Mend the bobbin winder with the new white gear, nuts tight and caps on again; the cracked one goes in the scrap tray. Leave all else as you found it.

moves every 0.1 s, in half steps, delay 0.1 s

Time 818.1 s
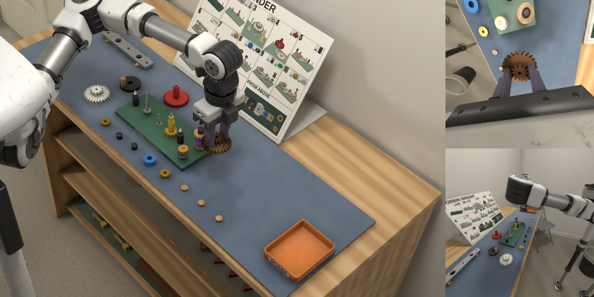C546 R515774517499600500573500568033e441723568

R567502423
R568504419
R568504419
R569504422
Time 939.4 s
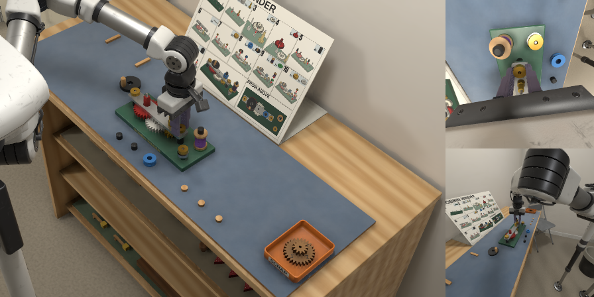C546 R491792544500600500438500422023e407712571

R501500498500538500500
R501500498500546500500
R501500498500556500500
R501500498500564500500
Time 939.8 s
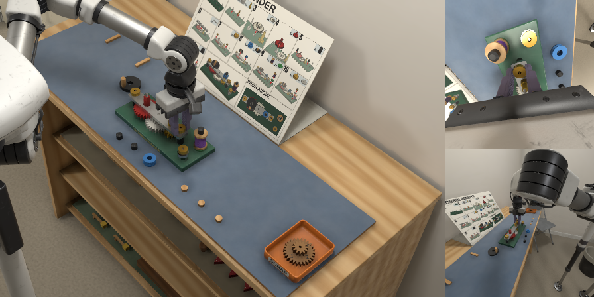C546 R491792544500600500420500441023e407714571

R501500498500572500500
R501500498500580500500e499526507
R501500498500586500500
R501500498500590500500
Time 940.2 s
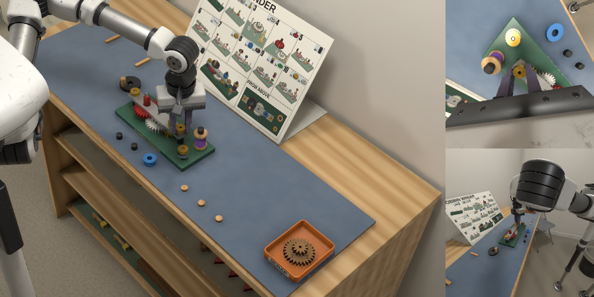C546 R491792544500600500401500489023e407718573

R501500498500592500500
R501500498500592500500
R501500498500592500500
R500500500500592500500
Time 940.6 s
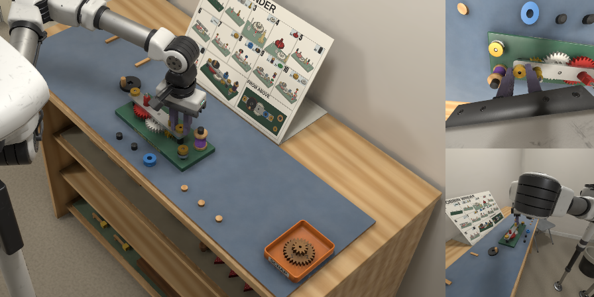C546 R492792544500600500415500553023e407723574

R500500500500590500500
R500500500500590500500
R499500502500592500500e499524504
R499500502500592500500
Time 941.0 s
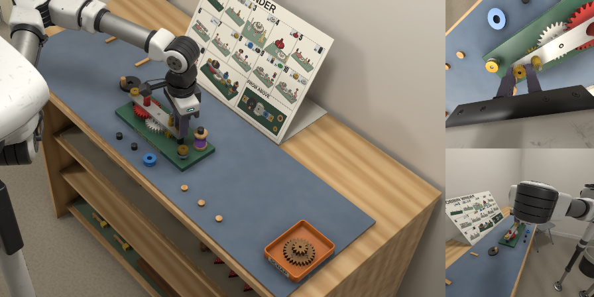C546 R492792544500600500466500594023e407727575

R499502502500590500500
R499502502500590500500
R499502502500590500500
R497500500500590500500
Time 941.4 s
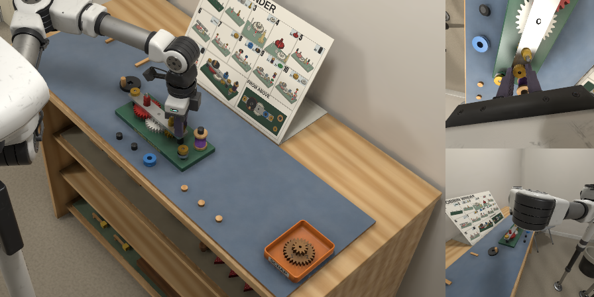C546 R492792544500600500532500595023e407731575

R497500500500592500500
R497500500500592500500
R498500499500590500500
R500502500500590500500
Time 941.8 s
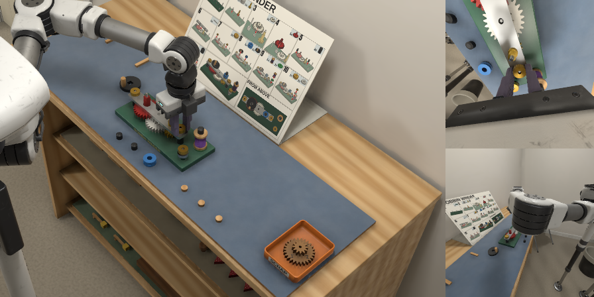C546 R492792544500600500584500554023e407733576

R500502500500592500500
R500502500500592500500
R500502503500592500500
R500502503500590500500
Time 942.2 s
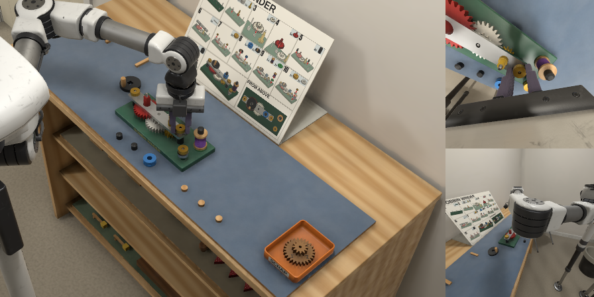C546 R492792544500600500600500490023e407736576

R500502503500590500500
R502502501500590500500
R502502501500590500500e502516501
R502502501500588500500
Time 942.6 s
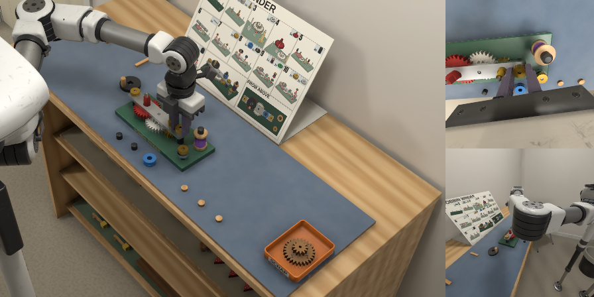C546 R491792544500600500572500431023e407738576

R502502501500580500500
R502500501500574500500
R502500501500564500500
R502500501500556500500
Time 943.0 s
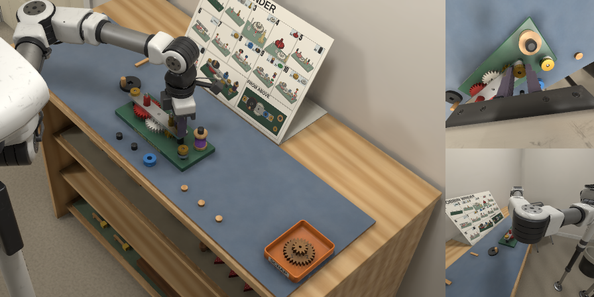C546 R491792544500600500520500402023e407740576

R502500501500546500500
R503500500500538500500
R501500498500522500500
hold
